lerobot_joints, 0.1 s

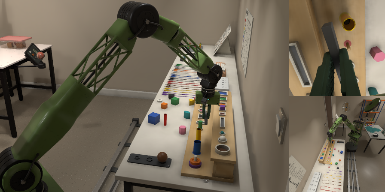R joints 8 42 90 0 49 128, 919 -122 146, -1 0 -100, -70 72 0, 11. Torso joints 550. Base. Camera -154 -983 826, 58 72 -38, 78 -63 0
{"j1.pos": 8.1, "j2.pos": 41.6, "j3.pos": 89.6, "j4.pos": -0.2, "j5.pos": 49.2, "j6.pos": 127.9, "grip.pos": 10, "t1.pos": 550.1, "forward.pos": 0.0, "left.pos": 0.0, "turn_left.pos": 0.0}

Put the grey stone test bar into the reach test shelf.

{"j1.pos": 9.3, "j2.pos": 44.6, "j3.pos": 81.3, "j4.pos": 0.3, "j5.pos": 54.2, "j6.pos": 130.9, "grip.pos": 6, "t1.pos": 550.1, "forward.pos": 0.1, "left.pos": 0.0, "turn_left.pos": 0.0}
